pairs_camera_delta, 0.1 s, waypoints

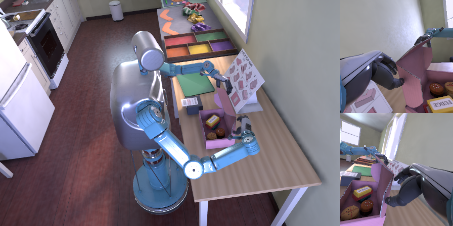R 367 70 1238, -16 12 98, 43 -89 18, 57, tips 15 11 124, 21 82 126, 4 83 125. L 347 -125 1448, 13 99 5, -71 6 71, 24, tips 15 -29 123, 21 -68 125, 4 -67 125. Base. Camera 1166, -9 -71 -70

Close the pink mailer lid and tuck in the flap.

R: position x=-21 y=-4 z=+16 rotation rx=+0.7 ry=+5.7 rz=+5.7 thumb thumb_x=+0 thumb_y=+0 thumb_z=+0 index index_x=+0 index_y=+0 index_z=+0 middle middle_x=+0 middle_y=+0 middle_z=+0 | L: position x=-13 y=+8 z=-1 rotation rx=+0.0 ry=-0.3 rz=-0.2 grip=-15 thumb thumb_x=+1 thumb_y=-11 thumb_z=-3 index index_x=+0 index_y=+7 index_z=-1 middle middle_x=+1 middle_y=+4 middle_z=-2 | base forward=+0 left=+0 turn_left=+0.0
